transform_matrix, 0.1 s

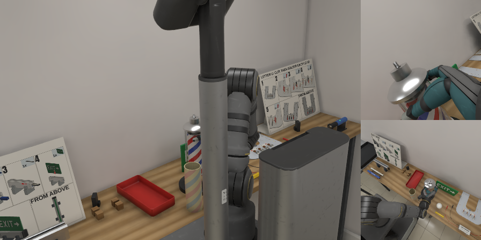R 449 -204 224, 70 67 -26, 69 -73 -1, 79, tips 11 -6 105, 17 86 105, 3 86 105. Base. Camera -574 607 831, 75 -54 -39, -60 -80 -6
matrix: 0.193 0.687 0.700 0.449 0.170 -0.726 0.666 -0.204 0.966 -0.010 -0.257 0.224; gripper: 0.079; thumb: 0.011 -0.006 0.105; index: 0.017 0.086 0.105; middle: 0.003 0.086 0.105
base: 0.000 0.000 0.000

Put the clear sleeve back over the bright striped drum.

matrix: 0.197 0.690 0.696 0.417 0.175 -0.724 0.668 -0.235 0.965 -0.010 -0.263 0.224; gripper: 0.081; thumb: 0.013 -0.011 0.103; index: 0.017 0.089 0.104; middle: 0.003 0.089 0.105
